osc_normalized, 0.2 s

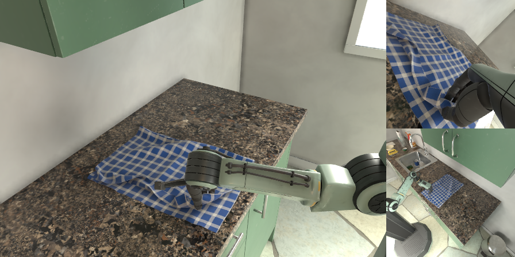R -71 547 24, 2 -1 -100, 86 51 1, 10, tips 20 41 149, 27 70 150, 5 71 150, -16 71 146. Camera -571 223 681, 68 46 -57, 54 -84 -3

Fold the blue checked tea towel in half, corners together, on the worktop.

[-0.016, -0.010, -0.001, 0.000, -0.014, 0.013, 1.00, 0.019, 0.163, -0.064, -0.006, -0.092, -0.034, 0.000, -0.051, -0.020, 0.000, -0.029, 0.000]
